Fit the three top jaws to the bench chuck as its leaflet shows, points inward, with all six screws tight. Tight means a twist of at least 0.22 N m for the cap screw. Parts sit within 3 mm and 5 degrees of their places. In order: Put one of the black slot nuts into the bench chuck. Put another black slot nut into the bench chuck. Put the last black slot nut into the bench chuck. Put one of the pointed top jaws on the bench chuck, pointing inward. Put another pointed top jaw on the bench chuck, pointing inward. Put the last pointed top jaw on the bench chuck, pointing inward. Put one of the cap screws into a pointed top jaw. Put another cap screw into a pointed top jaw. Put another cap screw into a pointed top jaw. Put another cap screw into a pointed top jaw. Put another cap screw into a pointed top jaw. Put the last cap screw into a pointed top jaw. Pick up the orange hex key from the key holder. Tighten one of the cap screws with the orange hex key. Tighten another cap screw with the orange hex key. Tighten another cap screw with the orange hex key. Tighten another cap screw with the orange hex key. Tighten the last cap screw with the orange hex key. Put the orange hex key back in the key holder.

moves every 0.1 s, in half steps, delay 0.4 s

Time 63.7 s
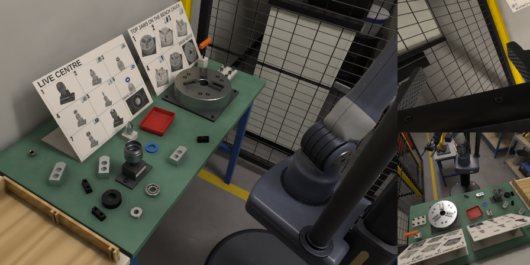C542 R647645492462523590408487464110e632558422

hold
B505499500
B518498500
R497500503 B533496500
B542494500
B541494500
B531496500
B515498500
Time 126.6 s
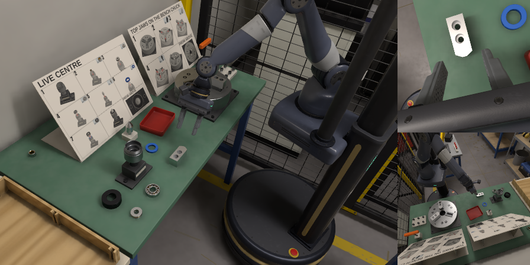C542 R508691460477588459412500548049e578576498

hold
R501502503
hold
hold
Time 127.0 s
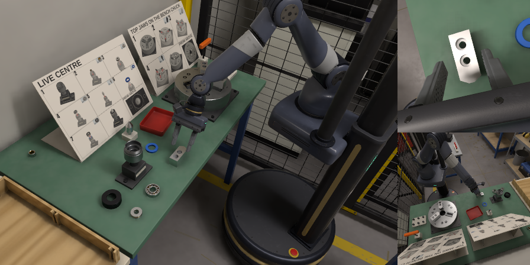C542 R505701452477588459412500548049e571585492

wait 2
R501512498
R498524493
R497530491
R498528493498500499500
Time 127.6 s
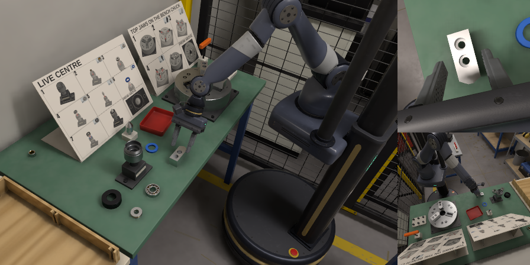C542 R505702452477588459412499548049e571586492

R497520495
R499516497
R501508498
R502504501
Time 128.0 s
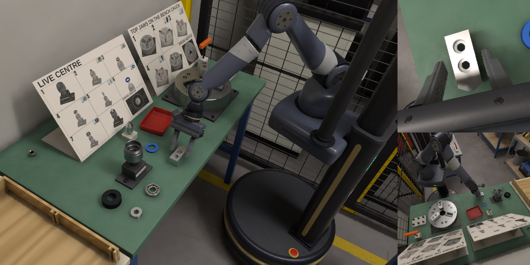C542 R504707451477588459412500548049e568589490

R502500501
hold
R502498501500500500471
hold
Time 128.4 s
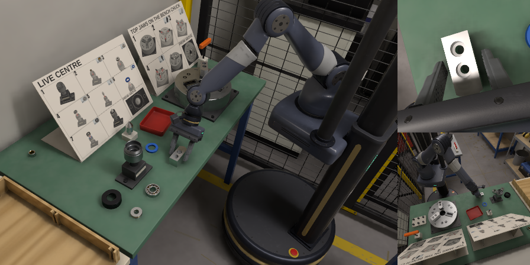C542 R503710450477588458412500548049e566592490

hold
hold
hold
hold
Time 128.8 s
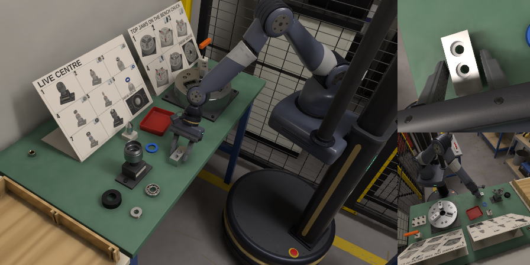C542 R503710450477588458412500548040e566592489

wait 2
R503476505
R504450514500502500500
R505430544500506500500
R509422575503512499500
R512424599503516499500
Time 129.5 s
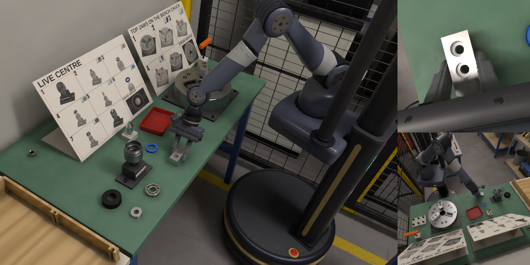C542 R503710450477588458412500548032e566592489

R512432611501520498500
R512442619500522500500
R513450622500520500500
R514458624501520498500
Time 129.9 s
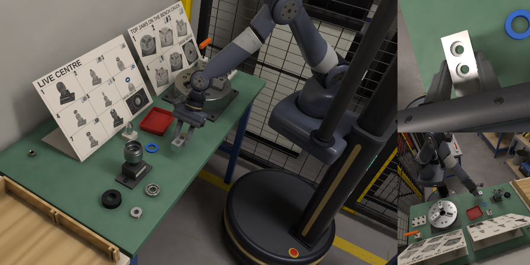C542 R504697459476588460415500552032e573582496

R514460631502522501500
R514466631502522501500
R516472633500524500500
R516484633498524499500
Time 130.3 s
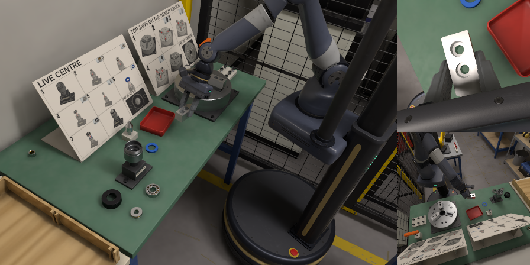C542 R507684485470588464424500564032e583572508

R515494629499522502500
R512516613499520502500
R510534598499516502500
R507538557500510500500
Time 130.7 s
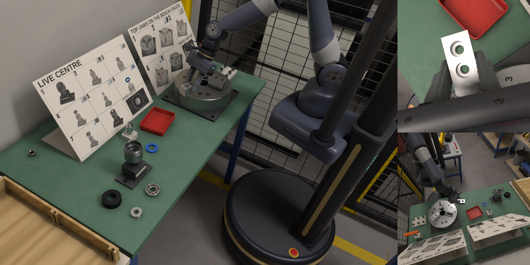C542 R510677514465589470436500577032e590567520

R504532520
R501518503
R502506501
hold
